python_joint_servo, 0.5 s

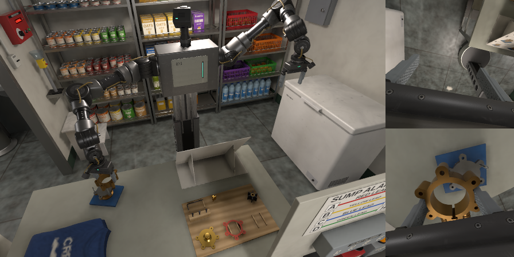R joints 87 63 -113 80 -65 3 -51, 481 -560 161, 0 0 -100, -36 -93 0, 80. L joints -6 131 3 115 -66 35 126, 371 517 481, 0 0 -100, 0 -100 0, 110. Torso joints 939. Base. Camera 1244 -265 1023, -76 18 -63, 26 97 -4
right.servo_j([1.526, 1.098, -1.970, 1.390, -1.132, 0.055, -0.895])
right.gripper.move(0.080)
left.servo_j([-0.099, 2.292, 0.056, 2.009, -1.157, 0.608, 2.199])
left.gripper.move(0.110)
torso.move(0.939)
base.move(0.000, 0.000, 0.000)

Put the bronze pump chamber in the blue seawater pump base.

right.servo_j([1.501, 1.144, -1.981, 1.318, -1.101, 0.084, -1.002])
right.gripper.move(0.070)
left.servo_j([-0.096, 2.290, 0.053, 2.009, -1.157, 0.607, 2.196])
base.move(0.000, 0.000, -0.001)
